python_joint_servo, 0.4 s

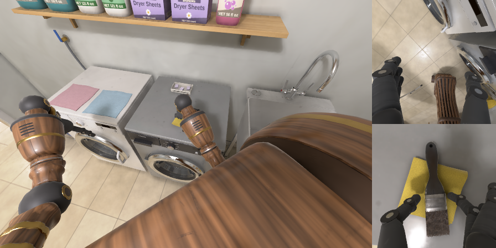R joints 15 4 100 -12 -96 119, 592 -327 39, 32 -28 -91, -55 -83 6, 56, tips 0 -37 145, 23 102 129, 0 36 147, -23 98 133. L joints 49 0 57 0 -106 90, 699 237 90, 0 0 -100, 0 -100 0, 126, tips 0 76 145, 23 -74 147, 0 -74 147, -23 -74 147. Torso joints 807. Camera 116 -39 675, 54 -32 -78, -51 -86 0
right.servo_j([0.266, 0.077, 1.744, -0.207, -1.670, 2.080])
right.gripper.move(0.056)
right.move_thumb(0.000, -0.037, 0.145)
right.move_index(0.023, 0.102, 0.129)
right.move_middle(0.000, 0.036, 0.147)
right.move_ring(-0.023, 0.098, 0.133)
left.servo_j([0.859, 0.000, 0.991, -0.001, -1.851, 1.571])
left.gripper.move(0.126)
left.move_thumb(0.000, 0.076, 0.145)
left.move_index(0.023, -0.074, 0.147)
left.move_middle(0.000, -0.074, 0.147)
left.move_ring(-0.023, -0.074, 0.147)
torso.move(0.807)

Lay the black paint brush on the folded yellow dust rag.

right.servo_j([0.300, 0.083, 1.807, -0.204, -1.764, 2.058])
right.gripper.move(0.067)
right.move_thumb(0.000, -0.044, 0.145)
right.move_middle(0.000, 0.042, 0.147)
right.move_ring(-0.023, 0.105, 0.127)
